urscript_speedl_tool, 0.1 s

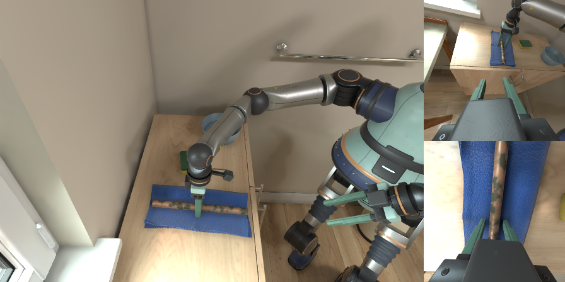R -15 746 524, 0 100 0, 8 0 100, 40. L 311 579 398, -71 67 23, 3 -29 96, 38. Camera 768, 2 66 75, 100 -3 0

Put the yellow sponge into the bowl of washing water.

speedl(in_tool([0.013, -0.005, -0.110, -0.05, 0.09, -0.01]), a=5) # right
rq_move(148) # right
speedl(in_tool([0.000, 0.000, 0.000, 0.00, 0.00, 0.00]), a=5) # left
rq_move(133) # left
